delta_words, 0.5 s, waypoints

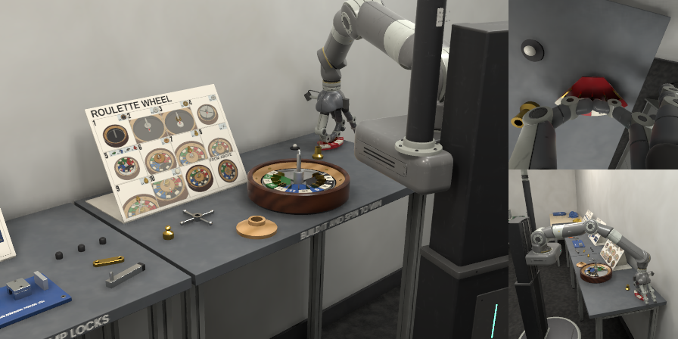R 258 677 2117, 3 100 4, 65 -5 76, 0, tips 0 -12 158, 30 115 165, 0 7 160, -30 115 165. Base. Camera 701, 0 35 94, 100 0 0

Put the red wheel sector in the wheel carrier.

R up 25 near 1 tipaway 0t500514491i500485509m500479486r500485509 B500500500
